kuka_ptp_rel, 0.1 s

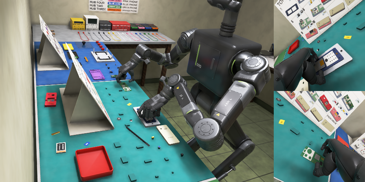R joints -15 44 16 135 39 -79 20, 341 -344 24, 0 0 -100, 100 3 0, 30, tips 16 16 107, 16 78 108, 6 44 74, -10 40 66, -22 39 59. L joints 54 20 -85 127 15 -106 89, 346 5 9, 4 0 -100, -100 1 -4, 26, tips 16 -19 106, 16 -75 107, 6 -43 74, -10 -40 66, -22 -39 59. Torso joints 280. Base. Camera 815 792 634, -39 -79 -47, -92 38 12

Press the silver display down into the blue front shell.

L: GRIP(26.7)
